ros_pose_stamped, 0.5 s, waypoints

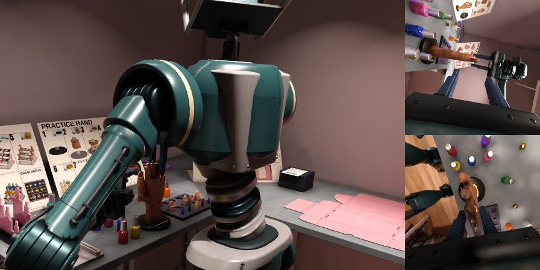R 352 -127 194, 0 0 -100, 100 0 0, 31. L 291 43 183, 38 -93 0, 0 0 100, 56. Base. Camera -479 772 527, 58 -79 -18, -79 -60 7
right_pose: {position: {x: 0.3516, y: -0.1268, z: 0.1935}, orientation: {x: -0.708, y: -0.706, z: -0.001, w: 0.002}}
right_gripper: {position: 0.0312}
left_pose: {position: {x: 0.2907, y: 0.0433, z: 0.1826}, orientation: {x: 0.694, y: 0.136, z: 0.136, w: 0.693}}
left_gripper: {position: 0.0561}
base: {forward: 0.0000, left: 0.0000, turn_left: 0.000}

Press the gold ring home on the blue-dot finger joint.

right_pose: {position: {x: 0.3510, y: -0.1272, z: 0.1694}, orientation: {x: -0.710, y: -0.704, z: -0.001, w: 0.001}}
left_pose: {position: {x: 0.2906, y: 0.0432, z: 0.1828}, orientation: {x: 0.694, y: 0.136, z: 0.136, w: 0.693}}
base: {forward: -0.0003, left: 0.0001, turn_left: 0.000}
